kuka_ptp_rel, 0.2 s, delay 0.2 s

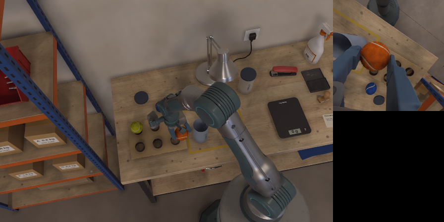R joints -35 36 112 6 38 15, 418 286 192, -12 -1 -99, -25 97 2, 64. Torso joints 405. Camera -148 304 1531, 46 0 -89, -17 -98 -9

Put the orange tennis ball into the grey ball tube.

PTP_REL {A1 4.03, A2 -1.49, A3 2.52, A4 -1.79, A5 -3.36, A6 -2.63}
GRIP(56.2)
